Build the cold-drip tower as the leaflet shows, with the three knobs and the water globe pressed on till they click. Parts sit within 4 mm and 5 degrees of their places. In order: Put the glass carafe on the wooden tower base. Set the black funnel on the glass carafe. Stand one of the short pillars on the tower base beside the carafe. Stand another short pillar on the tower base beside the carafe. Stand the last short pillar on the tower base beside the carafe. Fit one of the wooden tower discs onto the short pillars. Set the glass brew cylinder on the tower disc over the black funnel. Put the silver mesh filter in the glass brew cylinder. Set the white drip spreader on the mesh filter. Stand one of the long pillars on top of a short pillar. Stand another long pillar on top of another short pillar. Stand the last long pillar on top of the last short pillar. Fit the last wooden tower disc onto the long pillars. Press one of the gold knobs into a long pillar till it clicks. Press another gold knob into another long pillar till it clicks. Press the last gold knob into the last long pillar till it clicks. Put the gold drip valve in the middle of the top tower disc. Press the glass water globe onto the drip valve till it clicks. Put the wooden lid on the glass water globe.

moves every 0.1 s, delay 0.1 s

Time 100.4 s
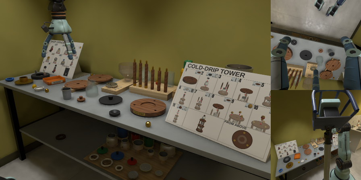C520 R416547487500600500435500576142t500418647i571541647m429541647e364433438

hold
B503499502
B511496507
B523493513
B535490520
B545487526
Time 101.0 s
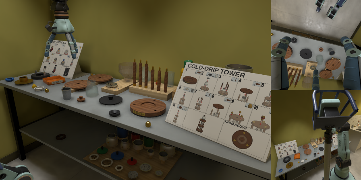C520 R421546493500600500432500574142t500418647i571541647m429541647e372433443

B552485530
B557484533
B561483536
B563483537
B561483536
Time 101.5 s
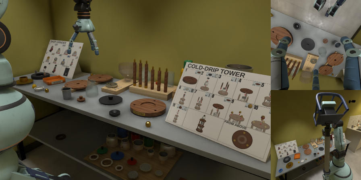C520 R439546514500600500424500565142t500418647i571541647m429541647e393433456

B558484534
B553485531
B546487527
B537490522
B526492516
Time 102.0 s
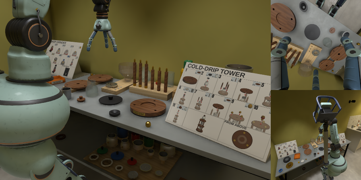C520 R456547540500600500417500555142t500418647i571541647m429541647e419433479

B516495510
hold
hold
R493502501t500501500i499500500m501500500 B500500500
R490506504t500503500i498499500m502499500
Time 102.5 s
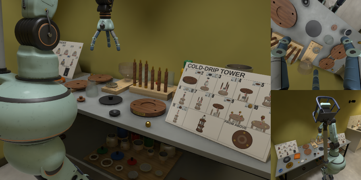C520 R457547543500600500416500554142t500418647i571541647m429541647e422433482

R486511508t500509503i489493504m511493504
R480514510t500504500i497498500m503498500
R473517511t500503499i498499499m502499499
R471520513t500506498i496498498m504498498
R469523514t500509499i493496499m507496499
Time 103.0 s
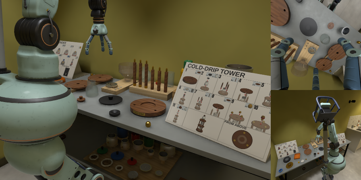C520 R445555549500600499416501554131t500427647i564537647m436537647e422435488

R469526514t500505502i493496502m507496502
R473529513t500501500i498499499m502499499
R479531511t500507499i492496499m508496499
R486530508t500508499
R491528505t500509500i491495500m509495500
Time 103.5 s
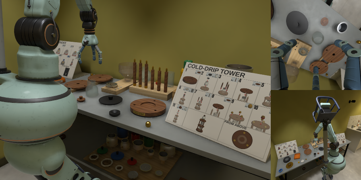C520 R432569555500600499416501554110t500436647i554531647m446531647e421440498

R495525502t500507500i496497500m504497500
R496523500t500506500i496497500m504497500
R498519500t500504500i499499500m501499500
R499516500t500503500i488493499m512493499
R499513499t500501500i497498500m503498500
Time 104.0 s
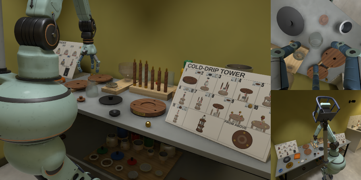C520 R430583556500600500416500554090t500446647i545526647m455526647e422447509

R500511499t500502500i499499500m501499500
R500509500t500503500
R500507500i501501500m499501500
R500505500t500502500i495497500m505497500
R500505500i500501500m500501500
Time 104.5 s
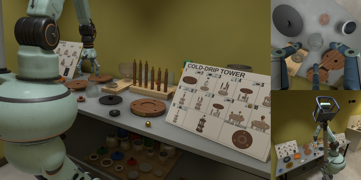C520 R430587556500600500416500554085t500449647i544525647m456525647e423449512

Ri501501500m499501500
R500501500
hold
hold
R500503500i500499500m501500500
R501506500i499499500m501499500
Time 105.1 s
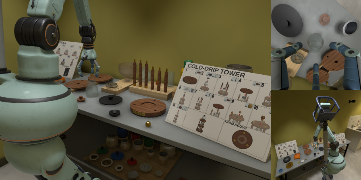C520 R430588556500600500416500554085t500450647i544525647m456525647e423450513

R501509500t500506499i493496499m507496499
R501511500t500504500i496498500m503498500
R501513501t500510499i488493499m512493499
R501514501t500500501i500500501m500500501
R501513500t500500501i501501500m499500500
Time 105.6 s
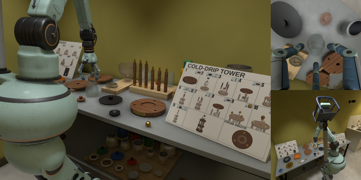C520 R430594556500600500416500554068t500457646i536520646m464521646e424453517

R501511500t500499500i503502500m497502500
R501509500
R501508501i499499500m501499500
R501507501i499500500m501500500
R501506500t500501500i499499500m501499500
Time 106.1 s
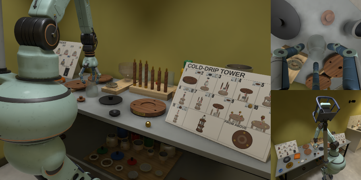C520 R431600556500600500416500554071t500456646i538522646m462522646e425458521

R501505500
R500505500
R500504500
hold
hold
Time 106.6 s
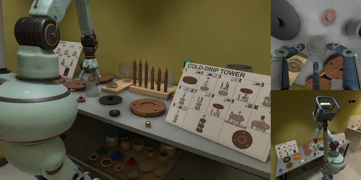C520 R431602556500600500416500554070t500457646i537521646m463521646e426459522

hold
Rt500512500i490494500m510494500
hold
Rt500512500i490494500m510494500
Rt500502499i497499499m503498499
Rt500504498i492496497m508496497
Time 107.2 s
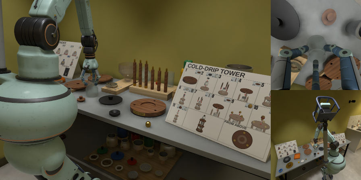C520 R431602556500600500416500554049t500470646i530516647m470516647e426459522

Rt500509496i485492494m515492494
Rt500512496i481490493m519490493
hold
Ri482492493
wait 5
R500494500
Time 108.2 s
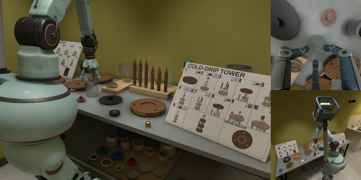C520 R431602556500600500416500554046t500471645i529514646m472515646e426460523

R500487500
R500480499
R500474499
R504468498
R510465495i481493493
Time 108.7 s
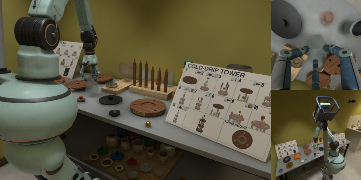C520 R431594556500600500416500554046t500471645i529514646m472515646e425454517

R522473487
R533484480
R539492476
R540497476
R540499475
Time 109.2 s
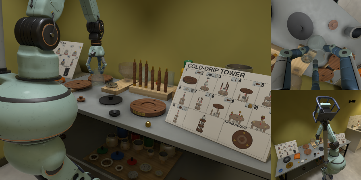C520 R447582547499600500416499554046t500471645i528515646m471515646e431445504

R540499475
R540500475
R539500475
R539500476
R540501476
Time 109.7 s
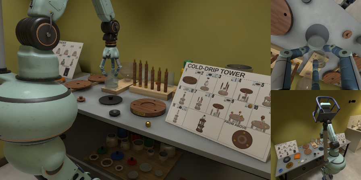C520 R468582534499600500416499554046t500471645i528515646m471515646e440445498

R540501475m519492493
R541500474
R541499474
R540498475
R537499478
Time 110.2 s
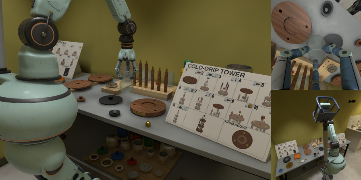C520 R489582521499600500416499554046t500472645i528515646m472515646e449447493

R534499480
R531500482
R528500484
R524502487
R520505488
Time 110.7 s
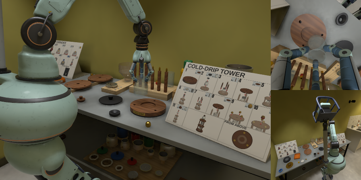C520 R507582511499600500416499554046t500472645i528515646m472515646e458451489

R516509490
R511511493
R506511496
R503511498
R502509499
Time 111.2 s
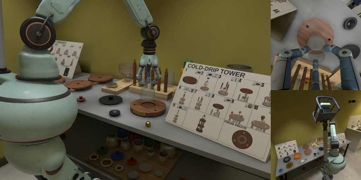C520 R514587506500600500416500554046t500472645i528515646m472515646e464456488

R501507499
R500505499
R499505499
R500505500
R500505500
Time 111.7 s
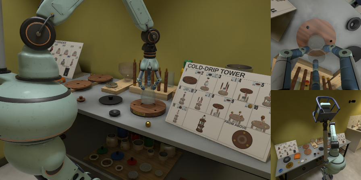C520 R515591505500600500416500554046t500472645i528515646m472515646e467458488

hold
hold
hold
R500500500
R500502499
R500503498
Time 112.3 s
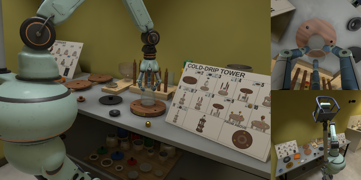C520 R515593505500600500416500554046t500472645i528515646m472515646e467459489

R501502498
R501502498i481494493
R500503499
R500504500
R500505500
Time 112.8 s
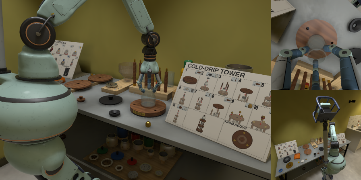C520 R515594505500600500416500554046t500472645i528515646m472515646e468460489

R500505500
R500504500
R500504500
R500504500
R499503500
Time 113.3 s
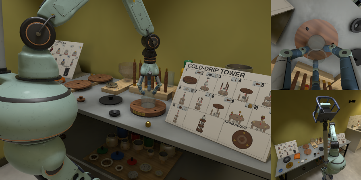C520 R515597505500600500416500554046t500472645i528516646m472515646e470462489

R500500500
hold
R500500500
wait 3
Rt500506498i489496496m512495496
Rt500501500i498499500m502499500
Rt500498500i501501500m499501500
Rt500496500i503502500m497502500
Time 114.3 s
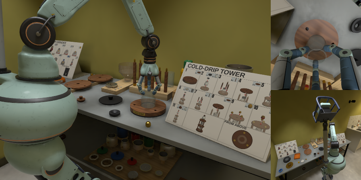C520 R515597505500600500416500554048t500471645i529516646m471516646e470462489

R500501500t500491500i506504500m494504500
Rt500485501i512507500m488507500
Ri509505500m492506500
Ri505503500
Rm499501500
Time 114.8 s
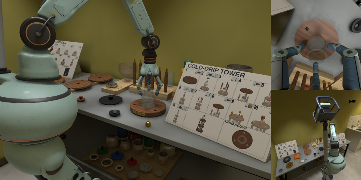C520 R515597505500600500416500554074t500456646i539522646m460522646e470462489

hold
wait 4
R500494500
R499488500t500499500
R499483500
R499480500500499500500
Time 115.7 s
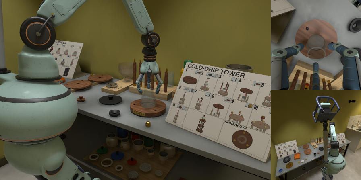C520 R515594505500600500416500554076t500454646i540522646m460523646e468460489

R500484500
R500491500
R501491500
R501488500t500499500i501501500m499501500
R501489500
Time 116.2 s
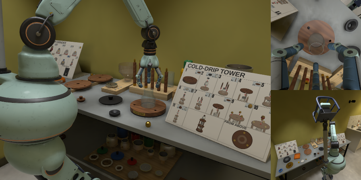C520 R515585505500600500415500553076t500454646i540523646m460523646e464455487

R500493500
hold
hold
hold
B496501500
B485505500
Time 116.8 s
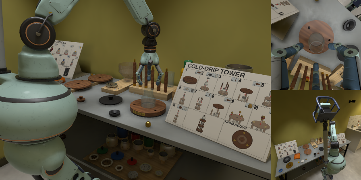C520 R515584505500600500415500553078t500453646i540523646m459524646e463454486

R499499499 B470509500
B457513501
B450515501
B450516500
B455514500
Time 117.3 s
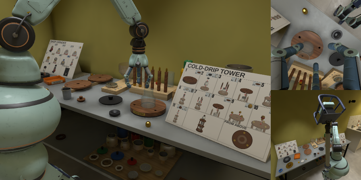C520 R497584489500600500415500553078t500453646i540523646m459524646e445454471

B467511500
B480506500
hold
hold
hold
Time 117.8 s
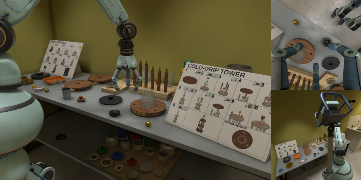C520 R489584483500600500415500553078t500453646i540523646m459524646e437454464

hold
hold
hold
hold
R495503502
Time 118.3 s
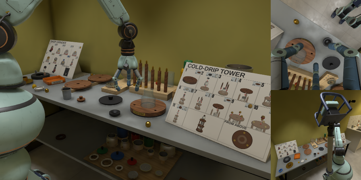C520 R489584483500600500415500553078t500453646i540523646m459524646e437454464

R489506504
R484509506
R480512508
R476518509
R474521509
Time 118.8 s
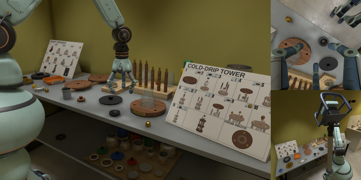C520 R480590486500600500415500553078t500453646i540523646m459524646e436454468

R478523507
R485523505
R491522502
R496521501500501500500
R499518500
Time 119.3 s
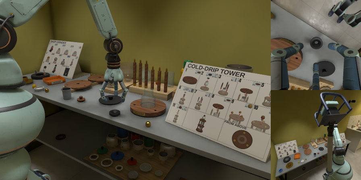C520 R473601488500600500415500553078t500453646i540523646m459524646e438459473

R500514500
R500511500
R500509500
R500508500
R500506500
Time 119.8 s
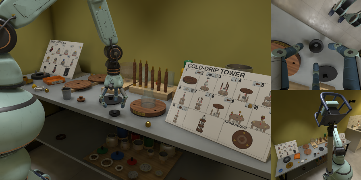C520 R472608488500600500416500554078t500453646i540523646m459524646e442464475

R500505500
R500505500
R500504500
hold
hold
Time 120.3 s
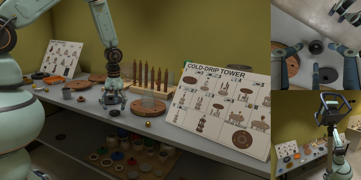C520 R472610489500600500416500554078t500453646i540523646m459524646e443467476

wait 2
R499502500
R499504500t500503500i496498500m504498500
R500505500t500507499i492495499m508495499
R500506500t500501500i500500501m501500500
R499506500t500499501i502501501m499501501
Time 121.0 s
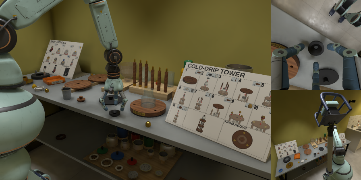C520 R472612488500600500416500554068t500457646i536520646m464521646e444468477

R499505500t500498501i503502501
R500505500m499500500
R500505500i499500500
R500505501t500501500
R500506501
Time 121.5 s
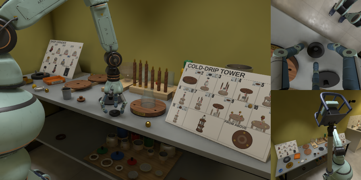C520 R472615489500600500416500554073t500455647i538522647m462522647e445470477

R500506500500500501500t500501500m501500500
R500506499
R500506499t500501500i499499500m501499500
R500505500
R500504501
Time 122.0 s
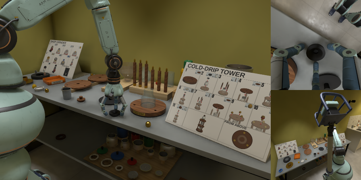C520 R472618488499600500416499554071t500456647i538522647m462522646e447473478

hold
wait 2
R499501500t500502500i497499500m502499500
R499502500t500506499i493496499m507496499
Rt500511500i491495500m509495500
Rt500503500i497498500m503498500
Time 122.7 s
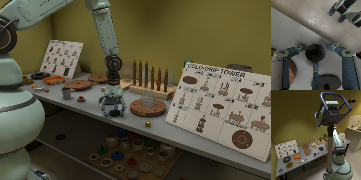C520 R472619489499600500416500554065t500459647i535520647m465520646e447474479

Rt500507499i492495498m508496499
Rt500501500i499499500m501500500
Rt500506499i494496499m506497499
Rt500509498i489494497m510494497
Rt500511497i486492495m514492496
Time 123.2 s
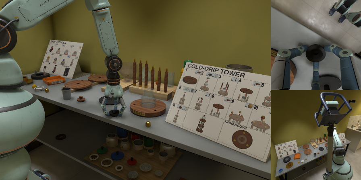C520 R472619489499600500416500554052t500466647i529517646m470517646e447474479

hold
hold
Rm512492496
hold
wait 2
R500494500
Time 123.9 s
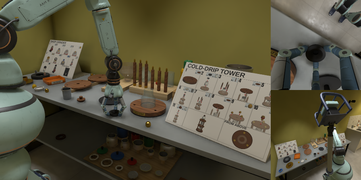C520 R472619489499600500416500554050t500467646i528516646m471516646e447474479

R500487500
R501480500
R502474500
R503468501
R506462503
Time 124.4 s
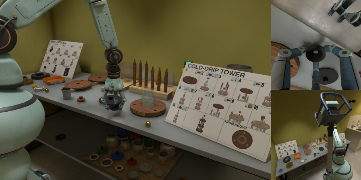C520 R472609489499600500416500554050t500467646i528516646m471516646e444467476

R511458505500500500500
R515458507
R521458508
R525462508500500500500
R532474511
